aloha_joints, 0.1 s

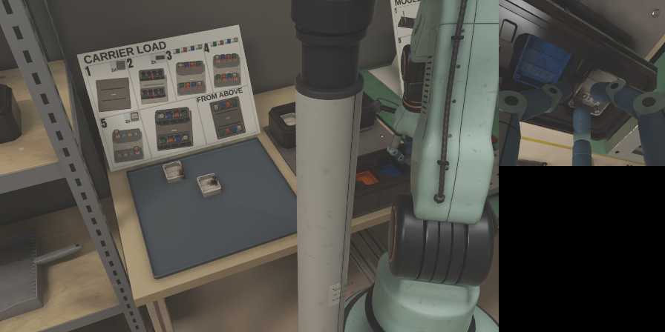R joints 35 14 126 -5 28 61, 297 -250 83, 0 -14 -99, -2 -99 14, 20, tips 0 -20 147, 15 9 146, -15 9 146. Torso joints 280. Base. Camera -282 371 744, 70 -26 -67, -37 -93 -2
[0.605, 0.253, 2.208, -0.091, 0.497, 1.067, 0.14, 0.000, -0.020, 0.147, 0.015, 0.009, 0.146, -0.015, 0.009, 0.146, 0.280, 0.000, 0.000, 0.000]

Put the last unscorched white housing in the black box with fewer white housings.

[0.592, 0.170, 2.192, -0.035, 0.609, 1.029, 0.14, 0.000, -0.018, 0.146, 0.015, 0.010, 0.147, -0.015, 0.009, 0.146, 0.280, 0.000, 0.000, 0.000]
